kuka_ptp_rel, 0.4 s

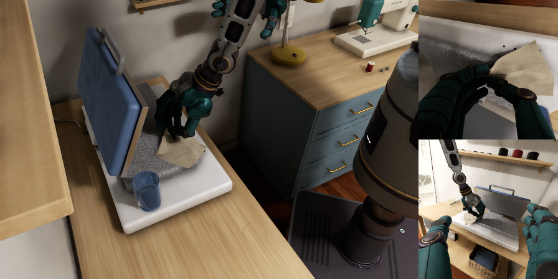R joints 47 47 7 100 63 76 -76, 684 -270 1153, 43 90 -7, 89 -41 20, 202, tips 0 -119 232, 37 116 235, 0 116 235, -37 116 235. L joints -22 59 -26 106 15 -12 -45, 819 131 915, 51 1 -86, -68 61 -40, 0, tips 0 13 229, 37 -11 233, 0 -15 234, -37 -12 233. Torso joints 230. Camera 441 861 1625, 23 -69 -69, -95 -31 -1

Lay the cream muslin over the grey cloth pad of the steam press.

R: PTP_REL {A1 -0.01, A2 -0.06, A3 0.02, A4 0.11, A5 0.01, A6 -0.05, A7 -0.06}
L: PTP_REL {A1 -1.15, A2 3.76, A3 0.08, A4 -6.87, A5 1.80, A6 2.71, A7 1.61}
